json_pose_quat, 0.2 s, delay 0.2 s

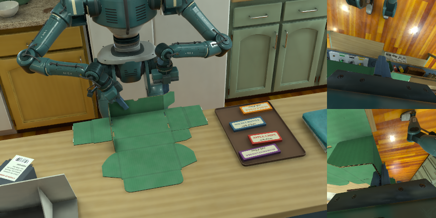R 394 -61 908, 4 50 -86, -100 -1 -6, 2. L 334 126 902, 0 0 -100, -1 100 0, 0. Base. Camera 1850 -114 1938, -80 12 -59, 18 98 -4
{"right": {"position": [0.394, -0.061, 0.908], "rotation": [0.202, -0.691, 0.674, 0.166], "gripper": 0.002}, "left": {"position": [0.334, 0.126, 0.902], "rotation": [0.001, 0.004, -1.000, 0.000], "gripper": 0.000}, "base": [0.000, 0.000, 0.000]}

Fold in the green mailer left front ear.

{"right": {"rotation": [0.202, -0.691, 0.674, 0.167], "gripper": 0.000}, "left": {"position": [0.352, 0.139, 0.902]}}
